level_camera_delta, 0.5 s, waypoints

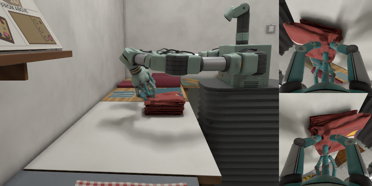R 51 260 1364, 39 87 -29, 70 -49 -53, 28, tips 0 -22 147, 19 11 146, -19 11 146. L 45 262 1234, 41 87 26, -74 49 -47, 28, tips 0 22 146, 19 -11 147, -19 -11 146. Base. Camera 368, 0 20 98, 100 2 0

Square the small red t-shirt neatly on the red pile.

R507518496500501500500t500500500i500500500m501499500 L508517494500500501499i500500500m500500500 B500500500
